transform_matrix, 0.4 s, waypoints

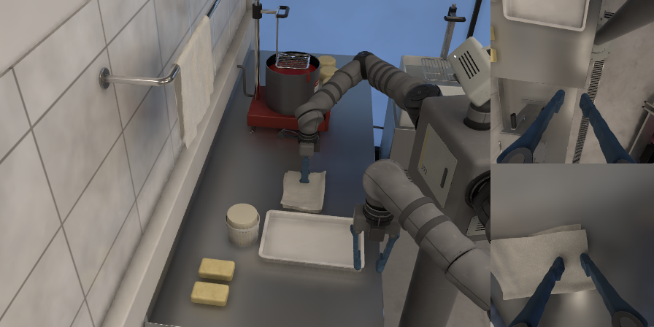R 363 -387 21, 0 0 -100, -27 -96 0, 35. L 360 250 254, 0 0 -100, -95 30 0, 33. Camera 731 1034 1168, -9 -80 -60, -99 12 -2
right matrix: 0.964 -0.268 -0.001 0.363 -0.268 -0.964 -0.001 -0.387 -0.001 0.001 -1.000 0.021; gripper: 0.035
left matrix: -0.302 -0.953 0.001 0.360 -0.953 0.302 0.002 0.250 -0.002 0.000 -1.000 0.254; gripper: 0.033

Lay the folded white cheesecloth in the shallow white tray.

right matrix: 0.963 -0.268 0.001 0.362 -0.268 -0.963 0.000 -0.387 0.001 0.000 -1.000 0.013; gripper: 0.025
left matrix: -0.303 -0.953 0.001 0.360 -0.953 0.303 0.003 0.250 -0.003 0.000 -1.000 0.254
